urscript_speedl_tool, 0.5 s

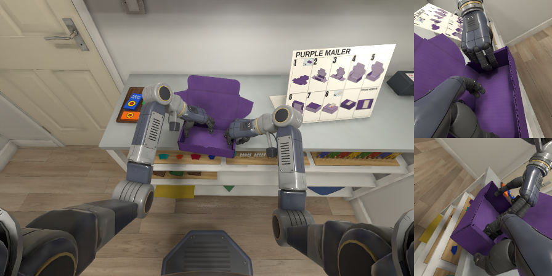R 110 582 386, -6 98 20, -98 -9 16, 12, tips 15 33 124, 24 59 126, 6 60 125, -10 40 64, -22 39 60. L -34 557 415, 0 100 0, -96 0 -27, 80, tips 15 1 125, 24 -95 125, 6 -94 126, -10 -40 64, -21 -38 58. Base. Head 0 55. Camera 1415, 0 82 57, 100 0 0

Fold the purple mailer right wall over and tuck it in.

speedl(in_tool([-0.015, 0.003, -0.010, -0.01, 0.01, -0.01]), a=5) # right
rq_move(255) # right
set_thumb([0.000, 0.016, -0.003]) # right
set_index([-0.001, -0.012, -0.003]) # right
set_middle([0.001, -0.010, -0.003]) # right
set_ring([0.001, -0.001, -0.004]) # right
set_little([0.002, 0.000, -0.002]) # right
speedl(in_tool([-0.024, 0.035, -0.069, 0.00, 0.00, -0.20]), a=5) # left
rq_move(33) # left
set_thumb([0.000, 0.000, 0.000]) # left
set_index([0.000, 0.000, 0.000]) # left
set_middle([0.000, 0.000, 0.000]) # left
set_ring([0.000, 0.000, 0.002]) # left
set_little([-0.001, -0.003, 0.003]) # left
set_base([0.000, 0.000, 0.000])
set_head([0.00, 0.00])
